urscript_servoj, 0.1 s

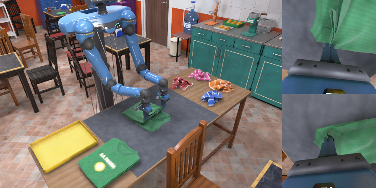R joints -12 25 75 0 -99 -78, 585 -111 898, 4 0 -100, -100 0 -4, 3. L joints -13 27 73 0 -98 104, 589 95 899, 4 0 -100, -100 0 -4, 5. Torso joints 747. Base. Camera 1477 -1022 1981, -60 58 -56, 71 70 -3
servoj([-0.2071, 0.4435, 1.3121, -0.0068, -1.7192, -1.3631]) # right
rq_move(248) # right
servoj([-0.2356, 0.4632, 1.2819, -0.0075, -1.7072, 1.8070]) # left
rq_move(241) # left
set_torso([0.747])
set_base([0.000, 0.000, 0.0000])

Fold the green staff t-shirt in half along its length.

servoj([-0.1997, 0.4884, 1.1672, -0.0036, -1.6306, -1.3694]) # right
rq_move(255) # right
servoj([-0.2299, 0.5186, 1.1189, -0.0051, -1.6148, 1.8019]) # left
rq_move(237) # left
